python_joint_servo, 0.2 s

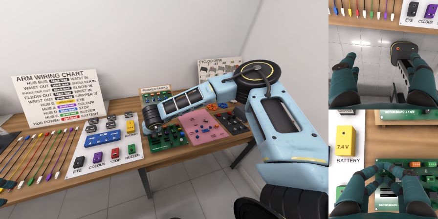R joints 115 30 -122 114 -108 62 3, 508 -97 850, 47 -3 -88, -7 -100 0, 0, tips 19 -5 131, 19 8 131, -19 6 131, -19 -6 131. L joints 101 90 -74 125 -74 112 -52, 331 360 991, 0 0 -100, 0 -100 0, 112, tips 19 66 131, 19 -66 131, -19 -66 131, -19 66 131. Torso joints 591. Base. Camera 130 -28 1303, 72 -27 -63, -35 -94 0
right.servo_j([2.000, 0.520, -2.137, 1.981, -1.892, 1.084, 0.056])
right.gripper.move(0.000)
right.move_thumb(0.019, -0.005, 0.131)
right.move_index(0.019, 0.008, 0.131)
right.move_middle(-0.019, 0.006, 0.131)
right.move_ring(-0.019, -0.006, 0.131)
left.servo_j([1.769, 1.574, -1.299, 2.186, -1.287, 1.950, -0.905])
left.gripper.move(0.112)
left.move_thumb(0.019, 0.066, 0.131)
left.move_index(0.019, -0.066, 0.131)
left.move_middle(-0.019, -0.066, 0.131)
left.move_ring(-0.019, 0.066, 0.131)
torso.move(0.591)
base.move(0.000, 0.000, 0.000)

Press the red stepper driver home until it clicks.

right.servo_j([1.966, 0.507, -2.154, 1.947, -1.917, 1.062, 0.059])
right.move_thumb(0.019, -0.002, 0.129)
right.move_index(0.019, 0.003, 0.129)
right.move_middle(-0.019, 0.000, 0.129)
right.move_ring(-0.019, 0.000, 0.129)
left.servo_j([1.766, 1.561, -1.302, 2.173, -1.291, 1.950, -0.905])
torso.move(0.590)
